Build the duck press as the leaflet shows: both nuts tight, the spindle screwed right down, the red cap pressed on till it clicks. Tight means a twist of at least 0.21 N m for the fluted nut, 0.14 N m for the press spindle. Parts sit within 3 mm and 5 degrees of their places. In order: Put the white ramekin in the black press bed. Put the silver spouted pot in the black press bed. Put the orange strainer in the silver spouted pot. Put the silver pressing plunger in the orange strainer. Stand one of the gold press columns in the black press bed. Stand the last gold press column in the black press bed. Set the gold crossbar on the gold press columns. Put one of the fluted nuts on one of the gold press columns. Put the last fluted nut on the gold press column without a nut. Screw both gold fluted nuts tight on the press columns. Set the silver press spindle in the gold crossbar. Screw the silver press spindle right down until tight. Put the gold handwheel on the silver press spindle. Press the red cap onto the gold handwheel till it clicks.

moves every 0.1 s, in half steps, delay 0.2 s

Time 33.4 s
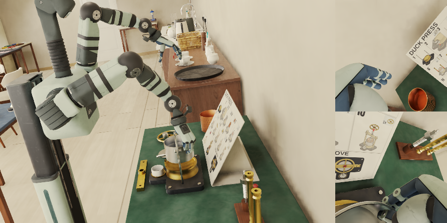C520 R497653544485597520552525419000t513534604i521542606m505544605r492536547e458553521 L490577645500600500400500501081t513510603i518411604m503411605r489410602e414508606

R499496498
R497498499
R497504502503496501500
R498508504
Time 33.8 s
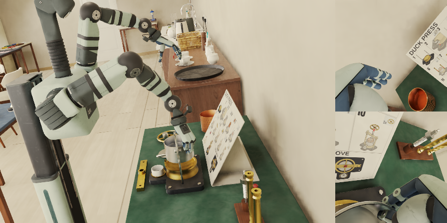C520 R497653544484596521552526419000t513534604i521542606m505544605r492536547e458553521 L490577645500600500400500501081t513510603i518411604m503411605r489410602e414508606

R498508501501498502500
R500504500
hold
hold
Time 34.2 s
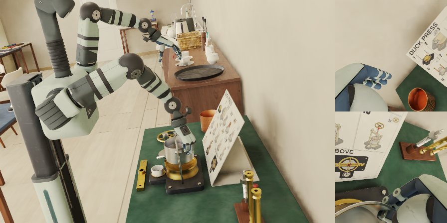C520 R497656545484597521554526420000t513534604i521542606m505544605r492536547e458555522 L490577645500600500400500501081t513510603i518411604m503411605r489410602e414508606

R496494498
hold
hold
R494496495
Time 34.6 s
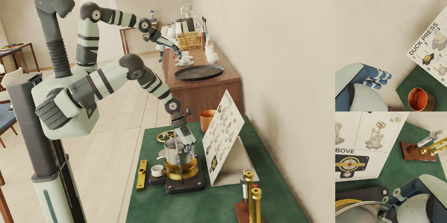C520 R497656545484597521554526420000t513534604i521542606m505544605r492536547e458555522 L489577645500600500400500501081t513510603i518411604m503411605r489410602e414508606

R493496493
hold
hold
hold
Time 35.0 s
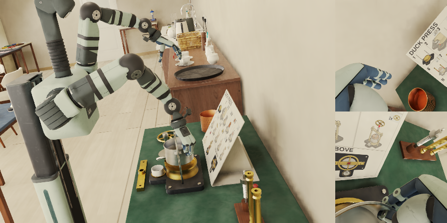C520 R496656545484597521554526420000t513534604i521542606m505544605r492536547e458554521 L490577645500600500400500501081t513510603i518411604m503411605r489410602e414508606

R500498500
R500502500
R499504498
R499504498
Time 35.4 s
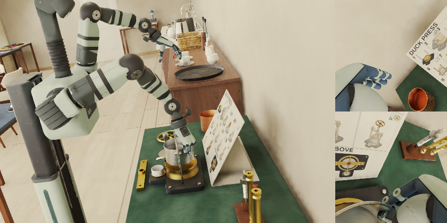C520 R496656545484597521554526420000t513534604i521542606m505544605r492536547e458555522 L489577645500600500400500501081t513510603i518411604m503411605r489410602e414508606

hold
R496496498
Rt509539473m498479484
hold
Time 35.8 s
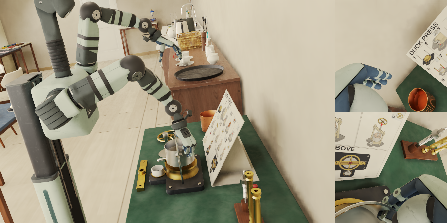C520 R496658545484597521554526420000t513534604i521542606m505544605r492536547e459556522 L490577645500600500400500501081t513510603i518411604m503411605r489410602e414508606

hold
hold
hold
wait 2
R497508495504498502500
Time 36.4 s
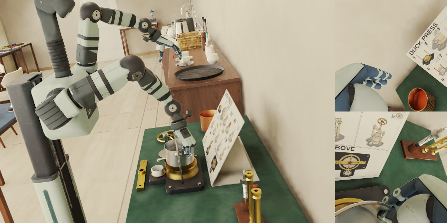C520 R496658545484597521554526420000t513534604i521542606m505544604r492536547e459556522 L490577645500600500400500501081t513510603i518411604m503411605r489410602e414508606

R497520495
R498518497
R499512498
hold
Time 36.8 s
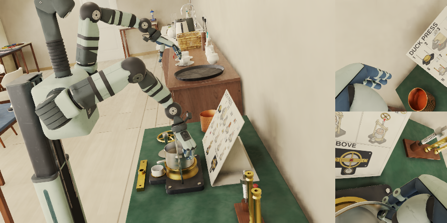C520 R496661545483596521554527421000t513533604i521542606m505544604r492536547e459559522 L490577644500600500400500501081t513510603i518411604m503411605r489410602e414508606

R496498498
hold
R496498498501500502500
R496502498500500500500t507532482i493482491m498483489
Rt502512496i498494498m499494497
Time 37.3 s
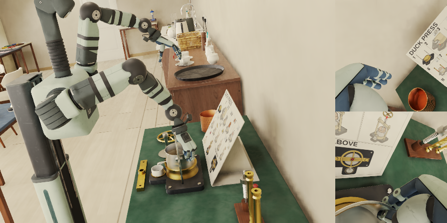C520 R496662545484596521554527420000t513533604i521542605m505544604r492536547e460559522 L489577645500600500400500501081t513510603i518411604m503411605r489410602e414508606

Rt500499500i500501500m500501500
hold
Ri500501500m500501500
Rt500501499i500502500m500502500
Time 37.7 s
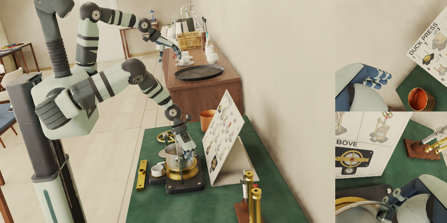C520 R496662545484597521555526420000t513531605i521542606m505544604r492536547e460559522 L489577645500600500400500501081t513510603i518411604m503411605r489410602e414508606

Rt500499499i500505500m500504500
Rt500495500i500511500m500507501r500499502
Rt500491500i500518499m500510501r500499504
Rt500493500i499514498m500507501r500499504
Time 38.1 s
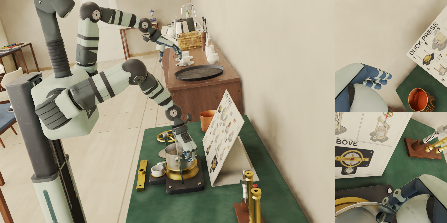C520 R496663545484596521554527420004t513529604i520544606m505547604r492536547e460559522 L489577645500600500400500501081t513510603i518411604m503411605r489410602e414508606

Rt500498500i499506499m500503500r500499505
Ri500499500r500499504
R499494498r500499503
R498472497r500499502
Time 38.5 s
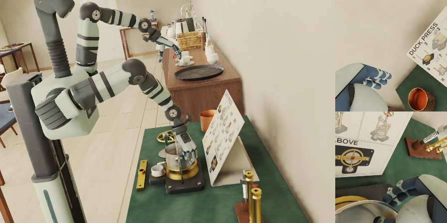C520 R496663545484596521554527421021t513523604i520558605m505555605r492535553e460559522 L489577645500600500400500501081t513510603i518411604m503411605r489410602e414508606

R496450498
R496440498i500499500
R496446498
R498466497
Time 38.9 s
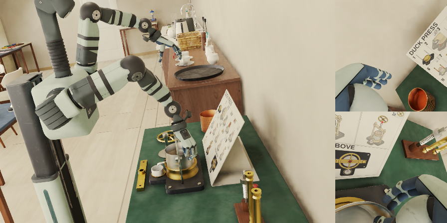C520 R496654545484596521554527420019t513523604i520556605m505555605r492534555e458553520 L489577645500600500400500501081t513510603i518411604m503411605r489410602e414508606

R499488498
hold
hold
R497466499
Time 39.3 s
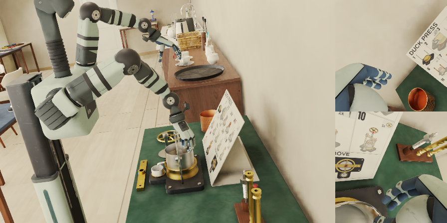C520 R496649544484596521554527420019t513523604i520555605m505555605r492534555e457550520 L489577645500600500400500501081t513510603i518411604m503411605r489410602e414508606

R496432501
R494410499
R496404498
R499422498
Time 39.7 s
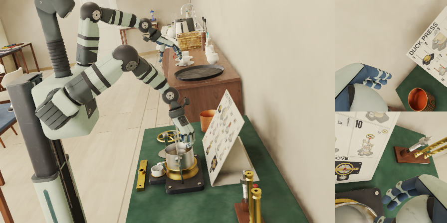C520 R496640545484596521554527420019t513523604i520555605m505555605r492534555e453541518 L489577645500600500400500501081t513510603i518411604m503411605r489410602e414508606

R499448498
R501474497
hold
hold
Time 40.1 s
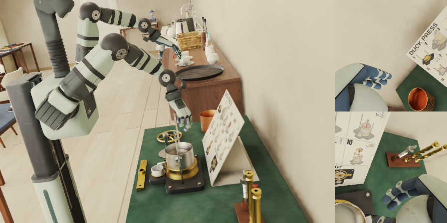C520 R496624545484596521554527420019t513523604i520555605m505555605r492534555e448534517 L489577645500600500400500501081t513510603i518411604m503411605r489410602e414508606

hold
B501500499
B506501489
B514502472
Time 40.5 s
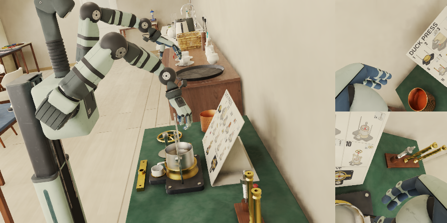C520 R496624545484596521554527420019t513523604i520555605m505555605r492534555e448534517 L490577644500600500400500501081t513510603i518411604m503411605r489410602e414508606

B522503456
B526503447
B526503447
R496498498 B522503455
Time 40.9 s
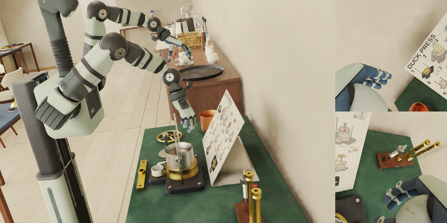C520 R502625531486596523544527414019t513523604i520555605m505555605r492534555e452535509 L508577631500600500401500513081t513510603i518411604m503411605r489410602e429509602

B513502473
hold
hold
hold
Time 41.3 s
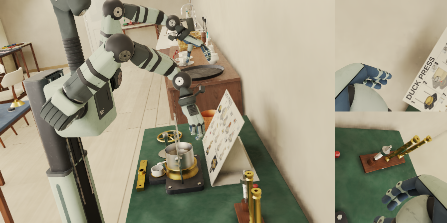C520 R506625520488596524536527411019t513523604i520555605m505555605r492534555e453534503 L521578618499600500402499522081t513510603i518411604m503411605r489410602e438508597

hold
hold
hold
hold
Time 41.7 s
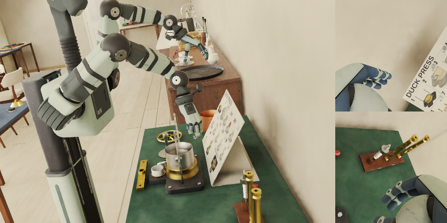C520 R506624520488596524537527411019t513523604i520555605m505555605r492534555e453535503 L520577619500600500402500522081t513510603i518411604m503411605r489410602e438508597

hold
hold
hold
L501500497i501500500r500513501
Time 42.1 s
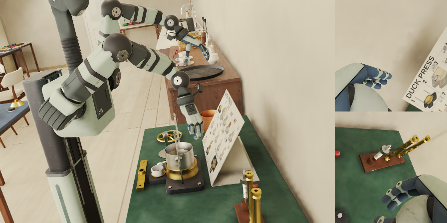C520 R505624520489596524537527411019t513523604i520555605m505555605r492534555e453534503 L520577619500600500402500522081t513510603i518411604m503411605r489410602e438508597

Li502500500m501500500r500537494
Lm502500500r502552471
Lr502540456
hold
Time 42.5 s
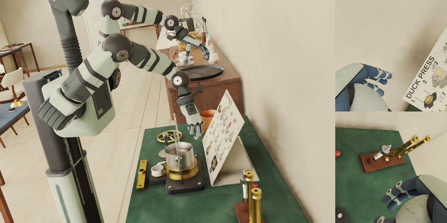C520 R506625520488596524537527411019t513523604i520555605m505555605r492534555e453535503 L521578619500600500402500522081t513510603i519411604m504411605r489449594e438508597

hold
Lr500501494
L497500499t500499500i500504501m500501500r500500496
R489480491499490498500 L508510519501504504500t500496501i500507501m500504500r500499497e531510510
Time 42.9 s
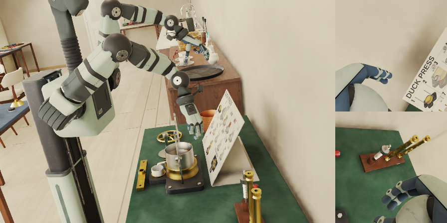C520 R506624520488596524537527411019t513523604i520555605m505555605r492534555e453535503 L520577619500600500402500522081t513511603i520411604m505411605r491467558e438508597

R480454482496478498500 L521522541501510509500t500493501i500510501m500508500e560520531
R479442469495470496500 L528542558503514512500t500491501i500510500m500510500
R478444457495466496500 L530560569506518515500t500489500i500510500m500511500
R477452445495466496500 L534568567506518515500t500489500i500510500m500511500
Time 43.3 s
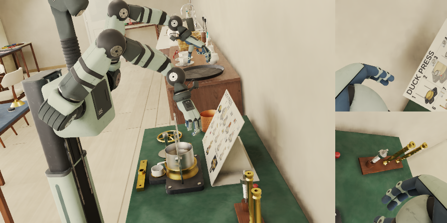C520 R503616516487597520550524417019t513523604i520555605m505555605r492534555e447528499 L525583627494600502404493528071t513503604i520422606m505418605r491466555e449512604

R477458438495466496500 L533572560507518514500t500489500i500510500m500511500
R479462434495468496500 L532574553507518514500t500489500i500511500m500511500
R480464431497466495500 L531576549507518514500t500489500i500507500m500511500
R481466430497466495500 L528582548506516513500t500490500i500505500m500505500
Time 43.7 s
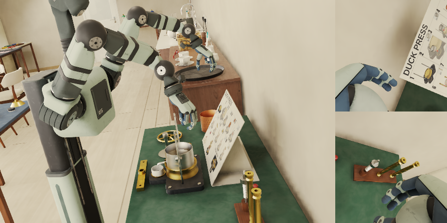C520 R498606501486598512573518434019t513523604i520555605m505555605r492534555e436520486 L533602643480598509412478542040t513488605i520437606m505434605r491466555e464524619

R480468424497466495500 L526592548507514510500t500497500i500504500m500505500
R480472424497466495500 L523594545506508505500t500497500
R478474425497466495500 L520594537t500493499i500505499m500504499
R478476425498466494500 L518596529t499500500i501500500m500501500
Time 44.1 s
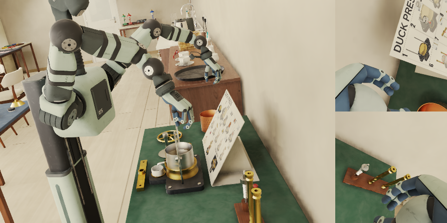C520 R495600487487599506587514452019t513523604i520555605m505555605r492534555e422518471 L538620653474596515418470548029t513482605i520441606m505440605r491466555e476541630

R477478424497466492500 L511598526499500498500t499500500i500499500
R476480427497466492500e441534429 L506592520t500501500
R476484427498466494500e446554421 L505588514
R477488424499466496500e451568422 L501576504
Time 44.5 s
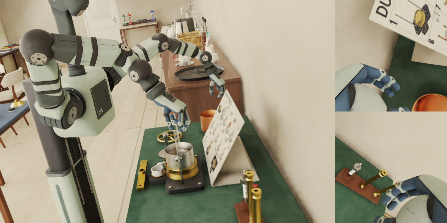C520 R490595470492600502597508477019t513523604i520555605m505555605r492534555e407523455 L542642659474596514418471549026t512480604i520441605m505441605r491466555e481559637

R476488422500466493500e456576428 L497564499
R474490423500466493500e458576439 L499538498
R469492427498466494500e467574452 L497512499
R465500439499470496500e474572462
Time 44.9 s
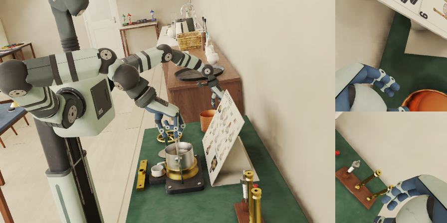C520 R486593453497600501600503503019t513523604i520555605m505555605r492534555e396539439 L542656660475596514418471549026t512480604i520441605m505441605r491466555e482570640

R466508453499474496500e481566469
R476508473501484497500e490542482
R492502491500494500500
R498500501
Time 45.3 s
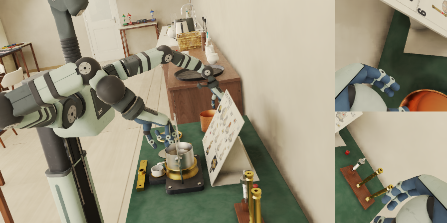C520 R480594442500600501598499522019t513523604i520555605m505555605r492534555e391553432 L542656660475596515418471549026t512480604i520441605m505441605r491466555e482570639

hold
hold
hold
L496496498
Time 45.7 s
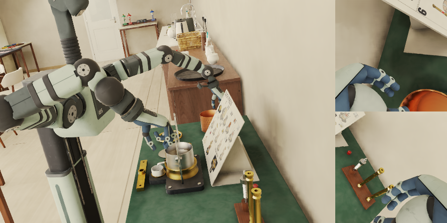C520 R480594443500600500598500522019t513523604i520555605m505555605r492534555e391553432 L542656660475596514418471549026t512480604i520441605m505441605r491466555e482570639

L496496498
hold
L496498501
hold
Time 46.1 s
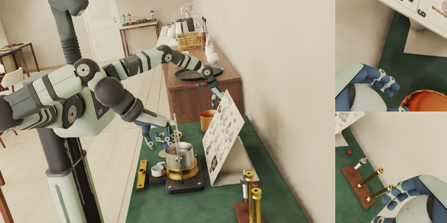C520 R480594443500600500598500522019t513523604i520555605m505555605r492534555e391553432 L542656660475596514418471549026t512480604i520441605m505441605r491466555e482569639

R496498501
L499506498
L502524499
L503538501
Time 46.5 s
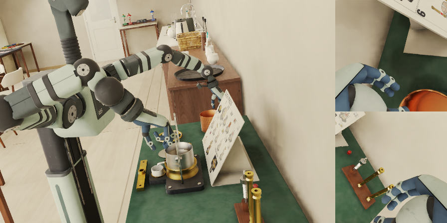C520 R480594443500600500598500522019t513523604i520555605m505555605r492534555e391553432 L542656660475596514418471549026t512480604i520441605m505441605r491466555e482570639

L504540502
L502536503
L499536503
L497530499
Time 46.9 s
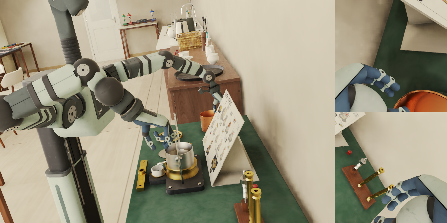C520 R480594443500600500598500522019t513523604i520555605m505555605r492534555e391553432 L543666660475596514418471549026t512480604i520441605m505441605r491466555e482579641

hold
hold
L497498499
hold
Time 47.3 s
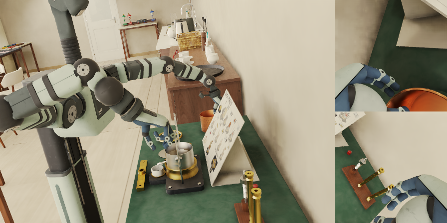C520 R480594443500600500598500522019t513523604i520555605m505555605r492534555e391553432 L543669660475596514418471549026t512480604i520441605m505441605r491466555e482583641

hold
L496500498
L497502495
hold
hold
